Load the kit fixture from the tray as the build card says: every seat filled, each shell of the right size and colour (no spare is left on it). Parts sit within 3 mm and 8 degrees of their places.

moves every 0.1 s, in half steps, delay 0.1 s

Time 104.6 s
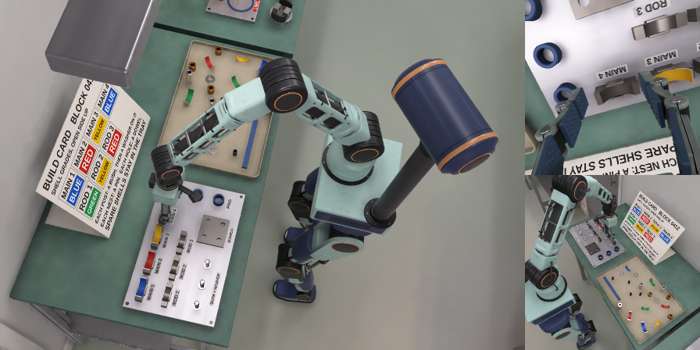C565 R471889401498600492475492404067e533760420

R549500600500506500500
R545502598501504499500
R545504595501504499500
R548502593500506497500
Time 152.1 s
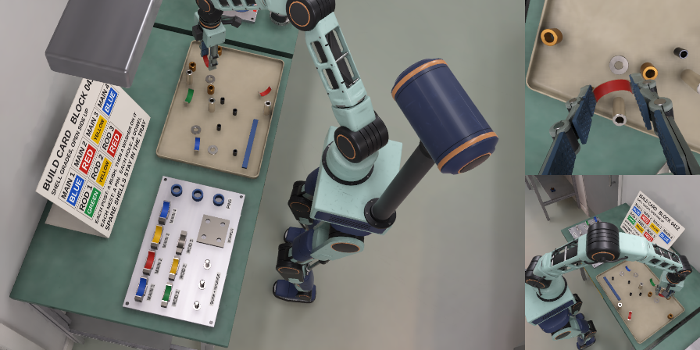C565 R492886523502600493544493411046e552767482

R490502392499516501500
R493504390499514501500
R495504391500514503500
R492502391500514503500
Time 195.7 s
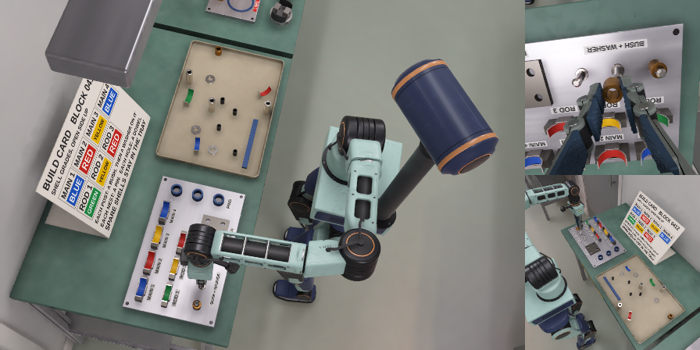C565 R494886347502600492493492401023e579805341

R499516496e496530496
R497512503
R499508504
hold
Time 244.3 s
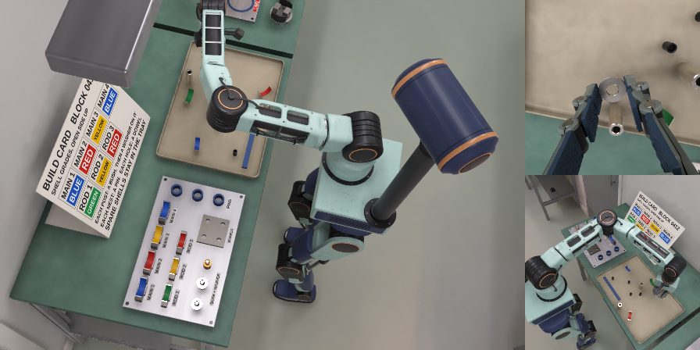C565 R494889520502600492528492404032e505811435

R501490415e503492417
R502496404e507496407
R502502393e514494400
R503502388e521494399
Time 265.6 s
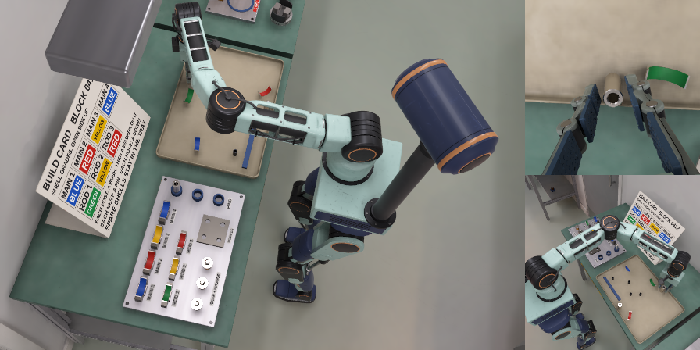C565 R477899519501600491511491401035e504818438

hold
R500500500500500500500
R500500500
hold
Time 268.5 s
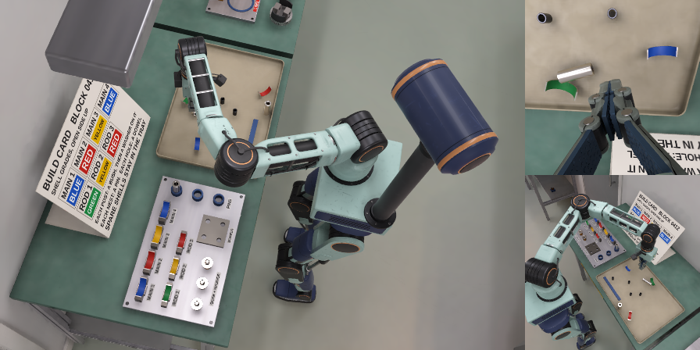C565 R482884475500600492511492401000e511808396

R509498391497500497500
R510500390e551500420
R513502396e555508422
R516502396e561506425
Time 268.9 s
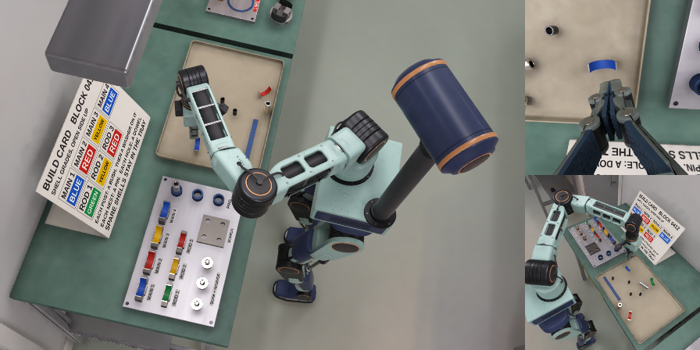C565 R484884452501600492511492401000e522807377

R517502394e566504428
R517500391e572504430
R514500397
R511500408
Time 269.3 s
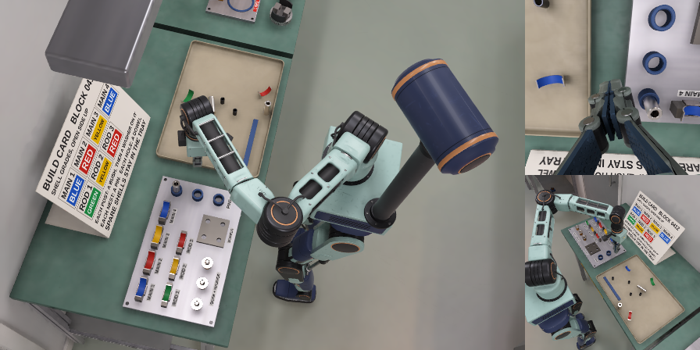C565 R487884428501600492511492401000e536808360

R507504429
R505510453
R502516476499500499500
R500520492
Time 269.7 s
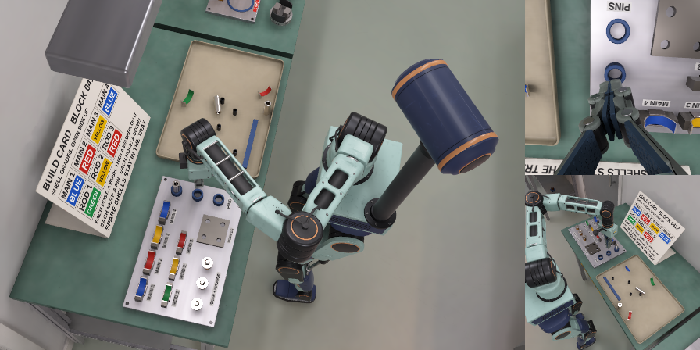C565 R489885415501600492510492401000e548809352

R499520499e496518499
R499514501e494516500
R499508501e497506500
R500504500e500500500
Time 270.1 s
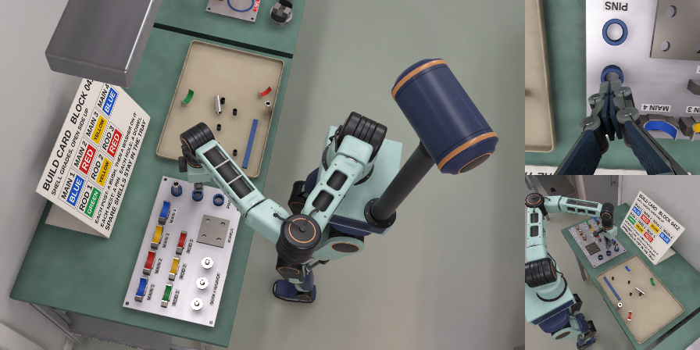C565 R489889414502600491510491401000e547812352

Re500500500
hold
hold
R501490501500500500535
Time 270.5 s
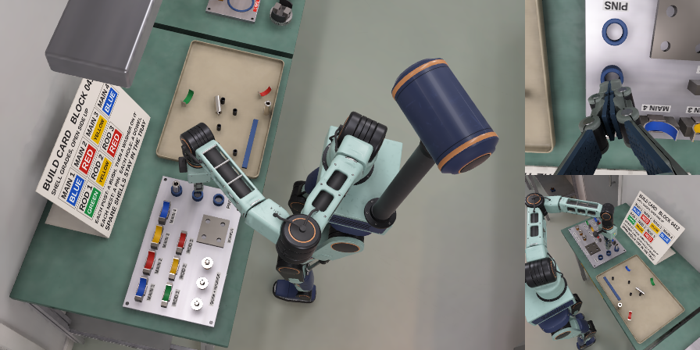C565 R489889414502600491510491401000e547812352

R501480504
R501478507503496500500
R501484516504490501500
R502494528507482502500
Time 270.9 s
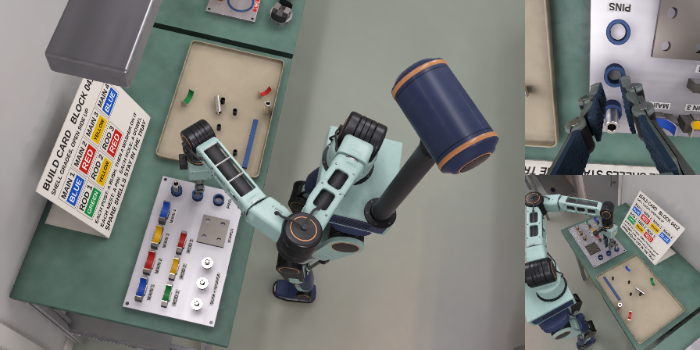C565 R489885416502600493513492401028e548810352

R504500541510476499500
R503502547513472499500
R505500551514468500500e493516501
R508500557516466499500
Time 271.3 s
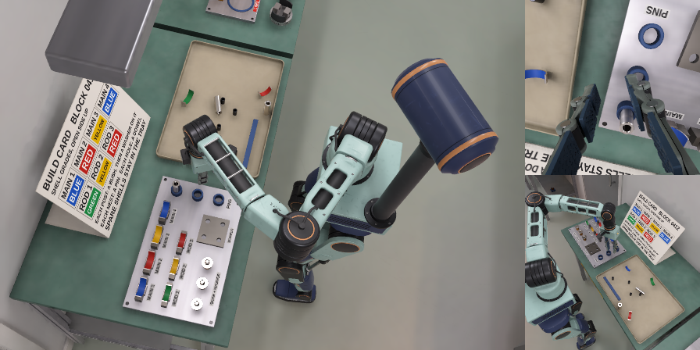C565 R490885425502600500531500405035e546810353

R508500560517466497500
R509500558517466497500
R512498558516466496500
R513500560517466495500e493516501
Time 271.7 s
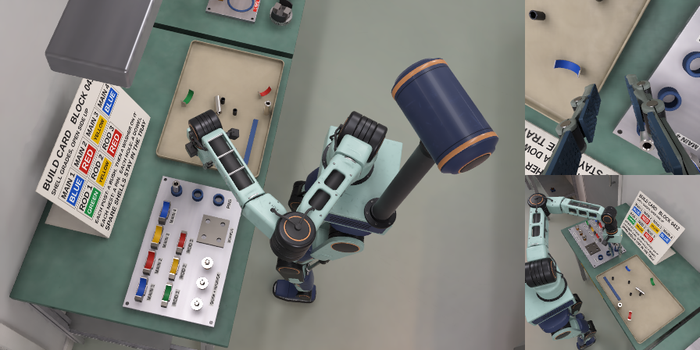C565 R492885438502599512554509417035e544812353

R512502558517468495500e493520501
R513502554516468493500
R512502553516468493500
R508500557517468492500
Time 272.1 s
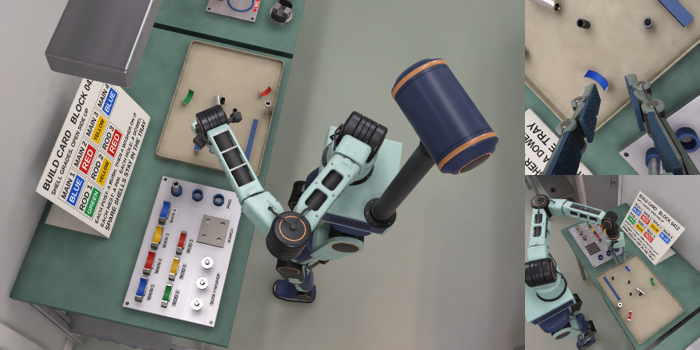C565 R495886451502597524574515434035e542815354

R505498557519468490500
R506500561517468489500e483518511
R509500558517470489500e486518508
R509500558519470488500e487520507
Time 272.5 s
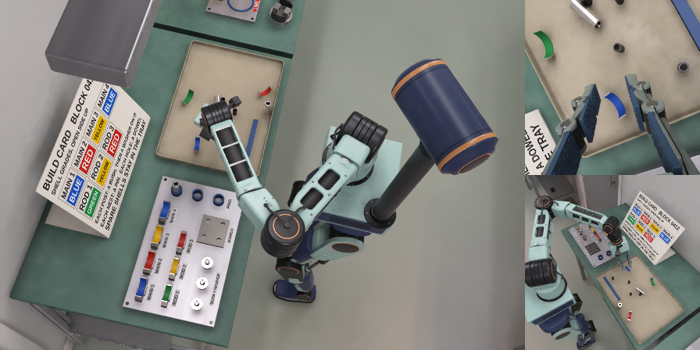C565 R497886464502593537588515456035e539817356

R509498555517470486500e486518508
R510500557517470486500e483518514
R510500560517470486500e483514514
R512500558517470486500e484514512
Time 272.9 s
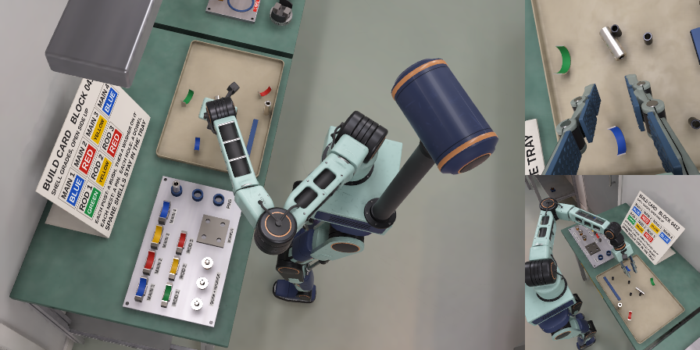C565 R499885477502587548597510479035e535821359

R512500555519472485500e487518510
R511498551519474485500
R509500547516476485500
R507512535511482489500e487524510
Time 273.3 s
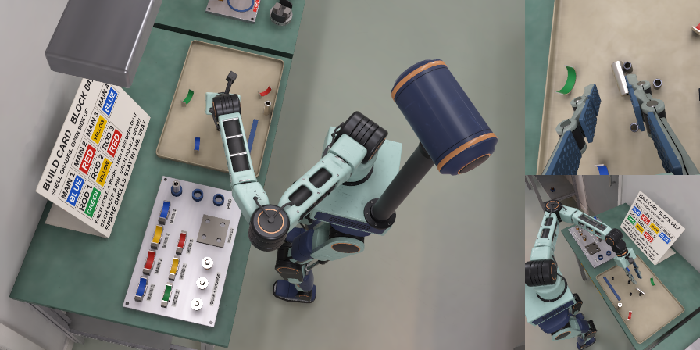C565 R501885489500581559600500500035e532824362

R504526527507488493500
R503542514504494496500
R501552507e499534501
R500546500e501534501
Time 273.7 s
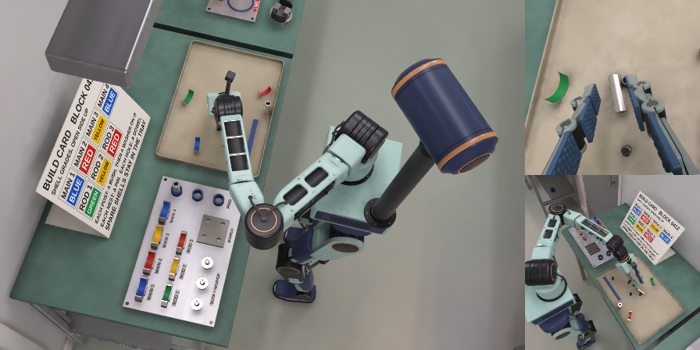C565 R502892494500578563600494508035e529828364

R500536500
R500520500
hold
hold
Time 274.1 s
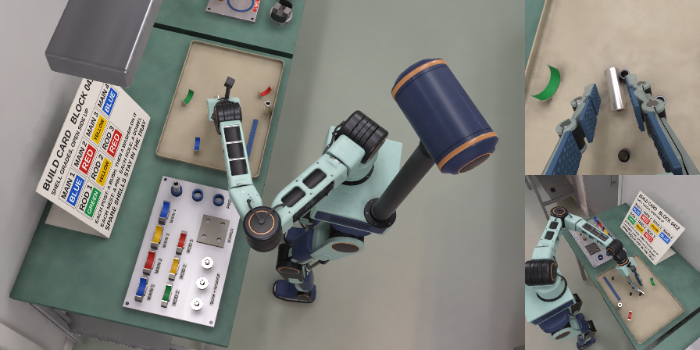C565 R502898494500577563600494507035e529834365

hold
R500516500
R500530497
R500532497500502500500
R500528497
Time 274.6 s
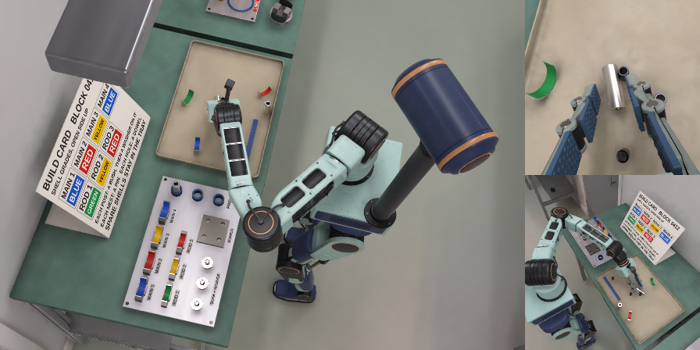C565 R502901494500578563600494507035e529835365

R501522499
R501514499
Re504512496
hold
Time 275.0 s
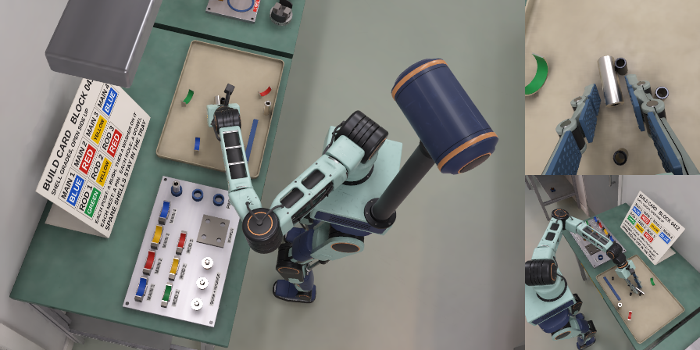C565 R502906493500578563600494507035e530837365

hold
hold
R500500500500500500465
hold
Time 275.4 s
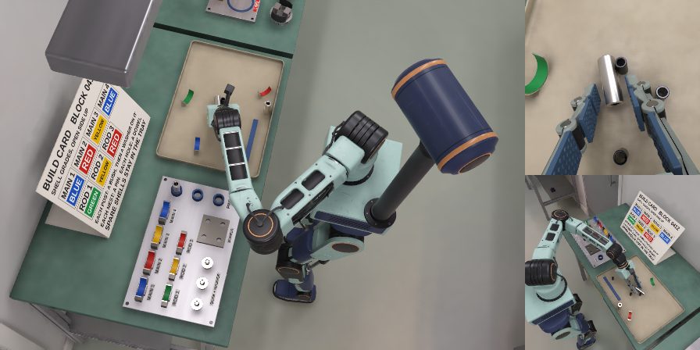C565 R502906493500578563600494507035e530839365

hold
hold
hold
hold
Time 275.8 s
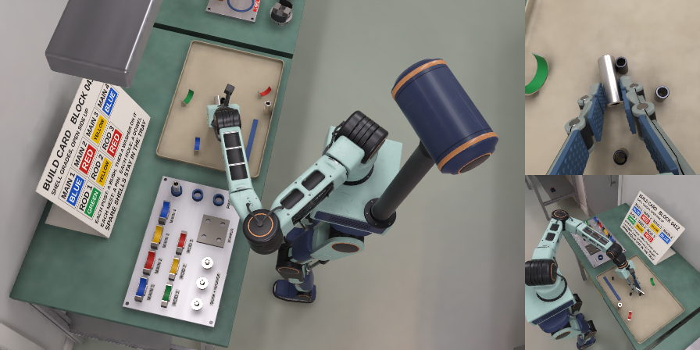C565 R502906493500578563600494507021e530839365

hold
R500490500
R501478501
R500464500
R500458500
R500460500
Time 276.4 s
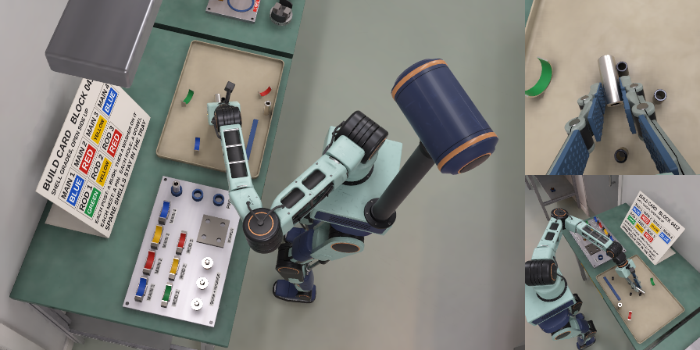C565 R502902493500578563600494507021e530835364

R500472500
R500484500
hold
hold
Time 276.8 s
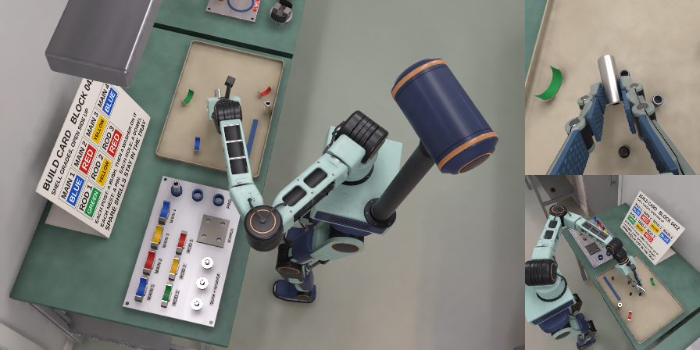C565 R502896493500578563600494507021e530831364

hold
R499488499e503504497
R499476499
R501464496499500501500
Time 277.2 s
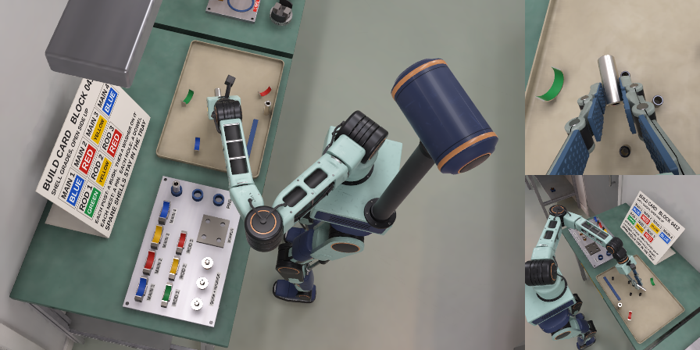C565 R502894493500578563600494507021e530831364

R500458492496502504500
R497468480490504507500
R495484472484506510500
R494492462479508515500e501454504
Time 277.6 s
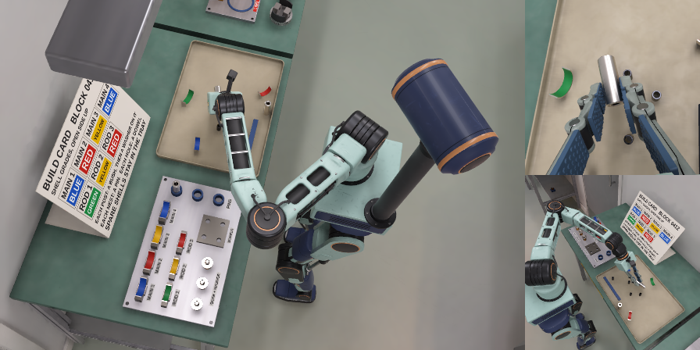C565 R502887490498581559600499505021e530824363

R494496453473510518500e503450503
R492498446470510518500
R491500448470512518500
R492500449469512516500
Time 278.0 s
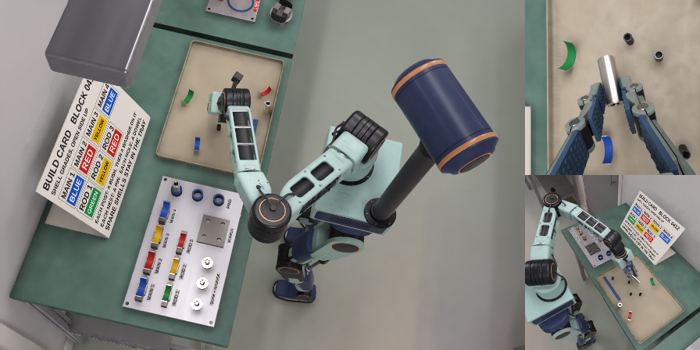C565 R500887479490590542599512497021e531813364

R491500448467512515500e500446517
R490500446467512515500e501452516
R491500445467512515500e501454518
R494502445467512515500
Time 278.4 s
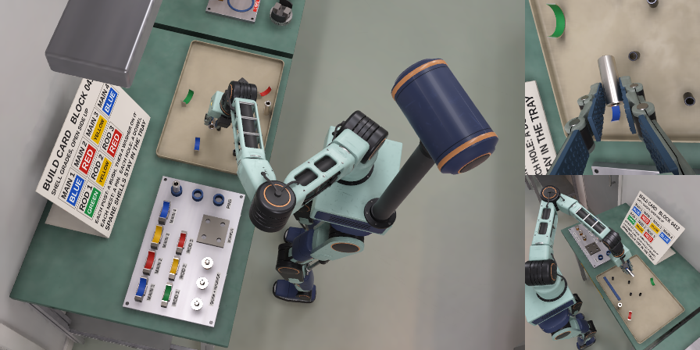C565 R498887467482596521596522483021e532802367

R494502448466512514500
R494500448466512511500
R491500445466512511500e498462527
R491500442466512511500e498470524
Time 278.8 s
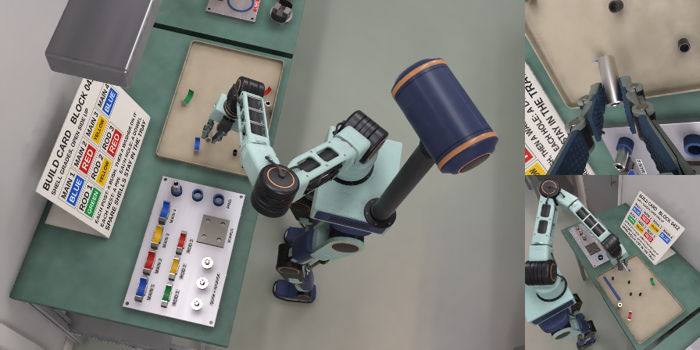C565 R496887455473596498592525468021e532791372

R492500443464512509500e495468527
R495498446463512508500e492468535
R494498448463512508500e489470538
R494498448465512507500e488476537
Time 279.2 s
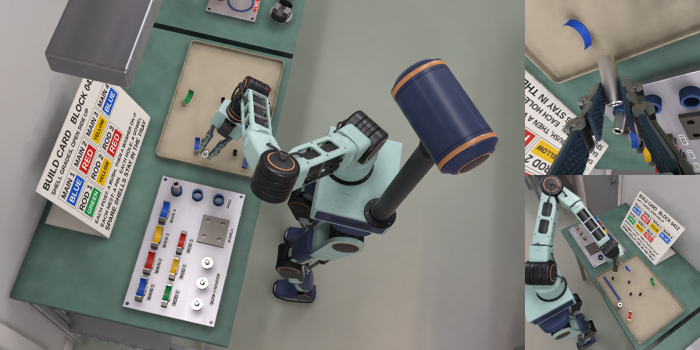C565 R494887443465591476586521454021e531785378

R494496448465510507500e488480537
R492498446465510507500e487484538
R492500446463510505500e482490536
R492500446465508504500e480496536
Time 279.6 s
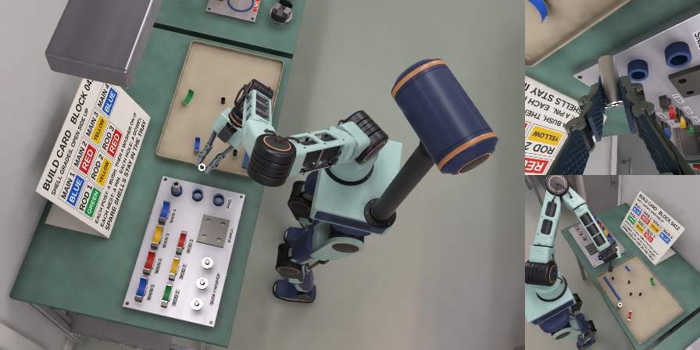C565 R493887430458580457581511442021e529780385

R494498450466508502500e481500535
R495496457469506502500e481502529
R498498466476504501500
R498504477484502501500
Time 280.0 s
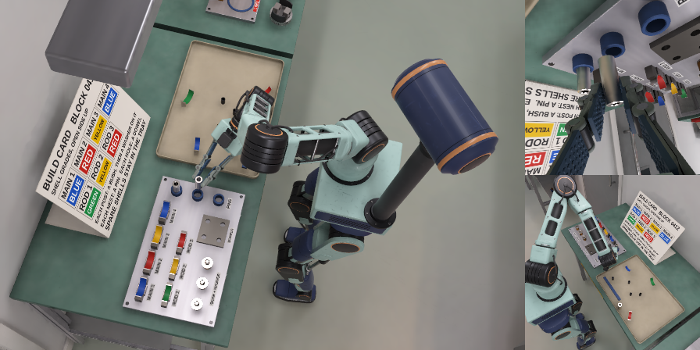C565 R491886420454567441578498437021e525780392

R499512487492502500500
R499514496
R500514497
R500510497
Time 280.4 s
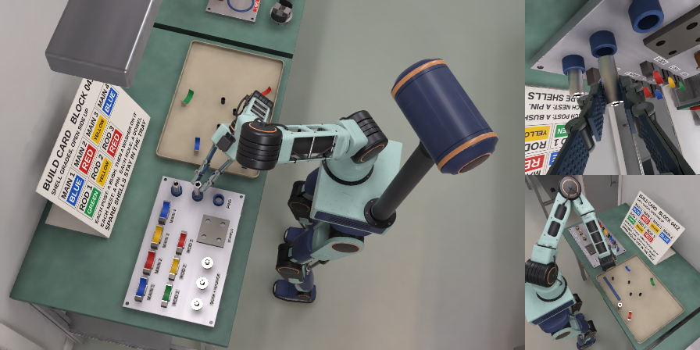C565 R491889417453563438577495436021e522782395

hold
R499502501
hold
hold
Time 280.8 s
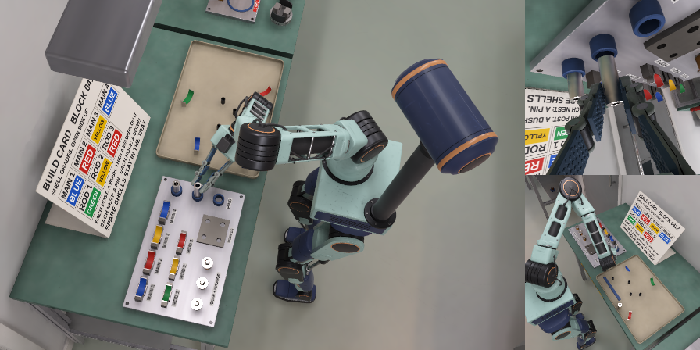C565 R490890417453563438577495436021e522783395

hold
R501502501
R501506501
R501508501
R501508501
R500504500
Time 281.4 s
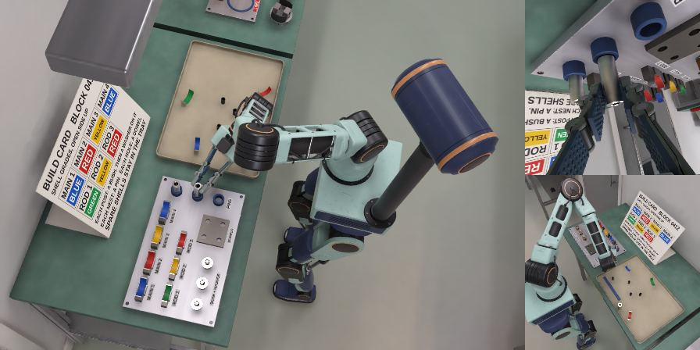C565 R491891417453563439577495436021e521784395

R499504501
R499504501500500500500
R500502500
R500502500
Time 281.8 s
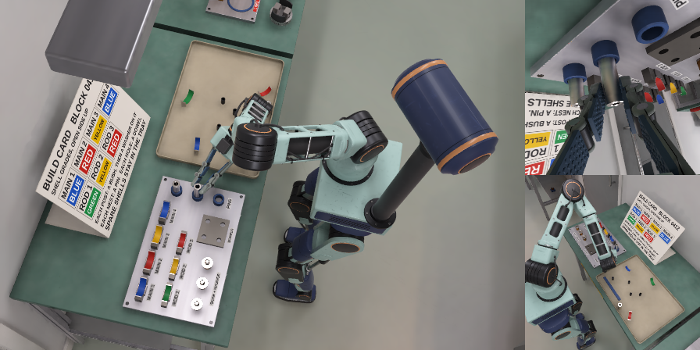C565 R490892417453563438577495436021e520785396

R500504500
hold
hold
hold
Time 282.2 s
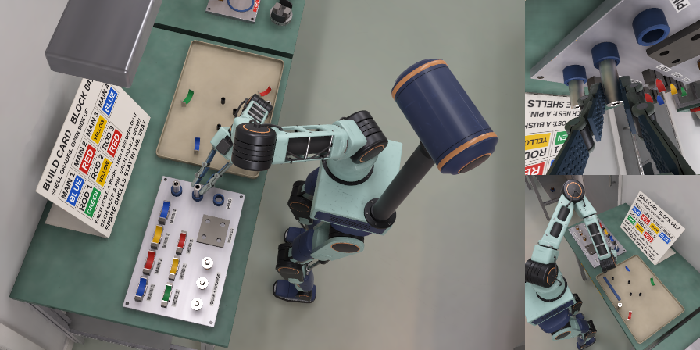C565 R490893417453563438577495436021e520786396

R500506500e496512499
R500512500e492518497
R500514500
R501512499
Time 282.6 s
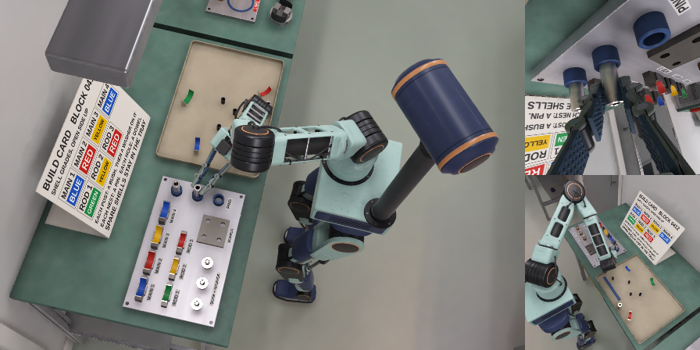C565 R490894417453563438577495436021e519788396

R501510499
R501508499
hold
hold
